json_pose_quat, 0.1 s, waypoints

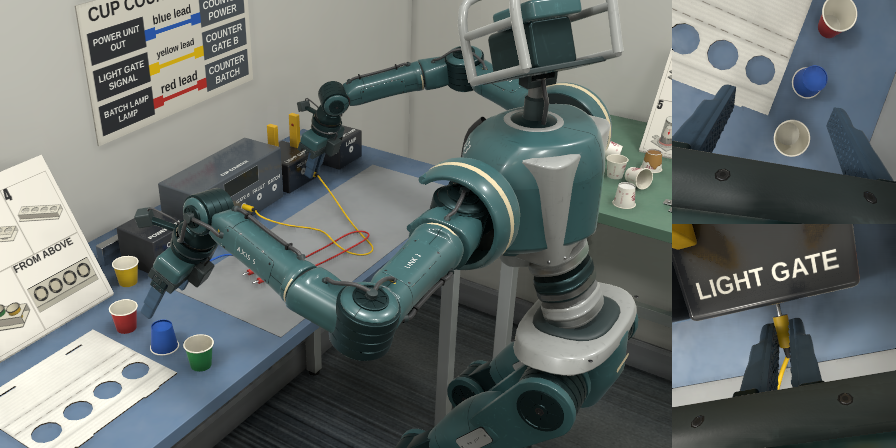R 630 -149 49, 33 -1 -95, -1 -100 0, 11. L 416 535 153, 49 8 -87, 16 -99 0, 80. Base. Camera -502 1324 940, 51 -71 -49, -82 -58 -2
{"right": {"position": [0.630, -0.149, 0.049], "rotation": [0.002, 0.986, -0.005, 0.165], "gripper": 0.011}, "left": {"position": [0.416, 0.535, 0.153], "rotation": [0.021, -0.963, -0.076, -0.258], "gripper": 0.080}, "base": [0.000, 0.000, 0.000]}

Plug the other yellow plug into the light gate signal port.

{"right": {"position": [0.632, -0.150, 0.049], "rotation": [0.002, 0.986, -0.008, 0.166], "gripper": 0.000}, "left": {"position": [0.417, 0.534, 0.153], "rotation": [0.021, -0.963, -0.075, -0.257]}, "base": [-0.001, 0.000, 0.001]}
